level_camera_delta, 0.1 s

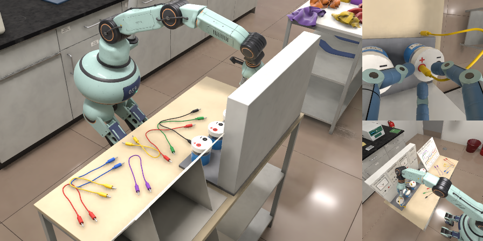R 322 836 1346, 19 89 41, 86 -35 37, 28, tips 0 -22 146, 20 11 147, -19 11 147. Base. Camera 984, 1 61 79, 100 -2 0

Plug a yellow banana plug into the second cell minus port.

R487494504502500503501t500499500i500500500m500501500 B500500500
